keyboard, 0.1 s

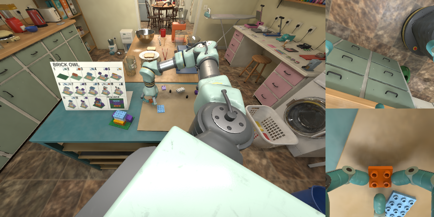R -74 548 514, 0 100 0, 100 0 -5, 34, tips 0 -25 133, 22 14 133, -20 12 132. L -522 342 -226, 0 100 0, 59 0 81, 142, tips 0 82 147, 71 -41 147, -71 -41 147. Base. Head -54 50. Camera 1437, 0 77 64, 100 0 0

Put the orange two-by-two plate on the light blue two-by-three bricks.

R> a5 s4 e1 x2
